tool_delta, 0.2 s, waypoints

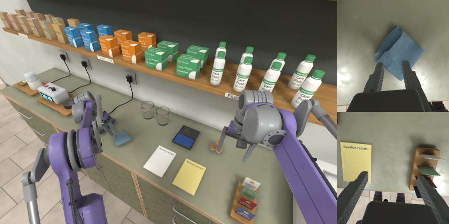R 234 515 348, 0 100 0, 87 0 -50, 80. L -292 679 583, 37 93 -4, 92 -37 -15, 29. Camera 726, 0 67 75, 100 0 0

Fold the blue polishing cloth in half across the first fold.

R500501500 L496516498514505472506
